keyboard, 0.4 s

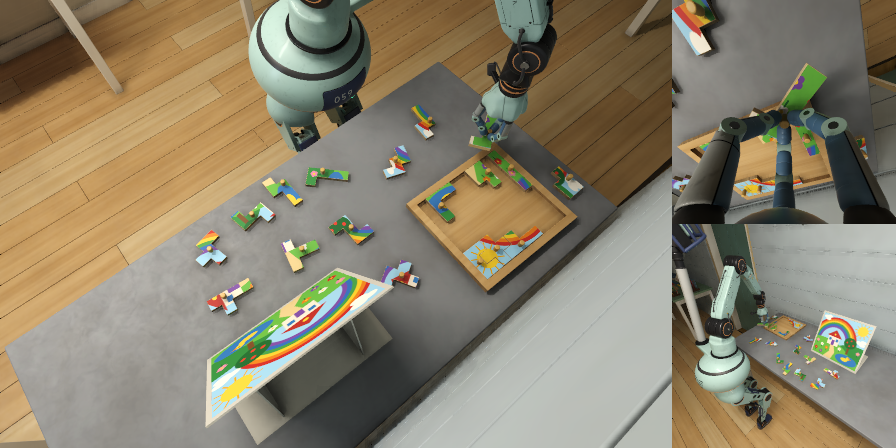R 357 845 636, 0 100 0, 95 0 -30, 8, tips 0 -12 147, 11 7 146, -9 5 147. Base. Camera 932, -2 91 42, 100 2 0

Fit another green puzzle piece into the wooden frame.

> d18 s37 q17 x8
